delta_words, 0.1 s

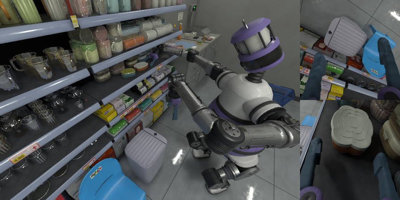R -33 512 1173, -63 42 -65, -72 0 70, 100. L 130 544 558, 0 100 0, 14 0 -99, 100. Camera 1436, 0 63 77, 100 1 0

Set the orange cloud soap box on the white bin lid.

R left 8 near 10 tipaway 0 L right 0
